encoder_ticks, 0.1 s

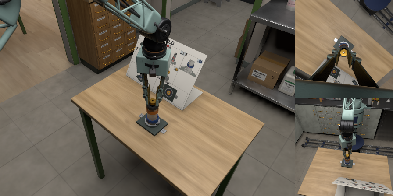R joints -1 48 84 0 48 152, 920 20 167, -1 0 -100, -50 87 0, 29. Torso joints 221. Camera 354 -473 897, 53 49 -69, 68 -73 0
2033,2596,3005,2046,2595,3775,29,221

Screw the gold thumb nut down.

2033,2596,3005,2046,2595,3775,45,221
